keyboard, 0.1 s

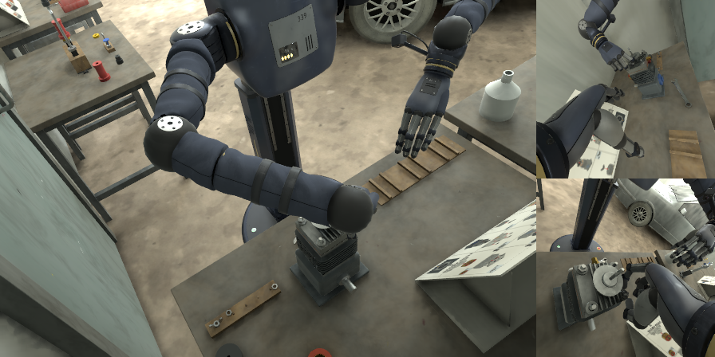R 53 692 471, 0 100 -1, 24 1 97, 3, tips 7 34 106, 28 59 108, 7 45 69, -10 42 62, -22 41 56. L 215 647 667, -14 98 -13, 50 18 85, 96, tips 15 14 122, 21 -109 123, 4 -109 124, -13 -109 121, -28 -107 100. Base. Camera 894, -12 74 66, 99 16 0

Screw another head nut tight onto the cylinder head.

R> x3 thumb 2 3 -1 index -2 -4 -1
